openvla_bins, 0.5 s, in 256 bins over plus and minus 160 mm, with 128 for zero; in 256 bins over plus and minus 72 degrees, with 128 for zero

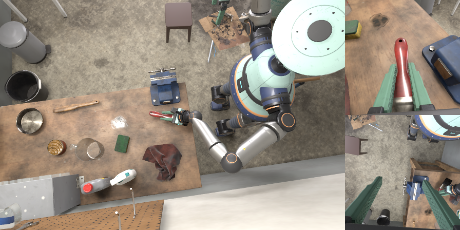R 178 -419 952, -1 19 98, 14 97 -19, 80. L -50 5 1297, -70 -3 71, 24 -95 19, 23. Camera 1353, 1 -19 -98

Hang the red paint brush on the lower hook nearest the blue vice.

128 123 104 128 128 128 255 128 123 104 128 128 128 2
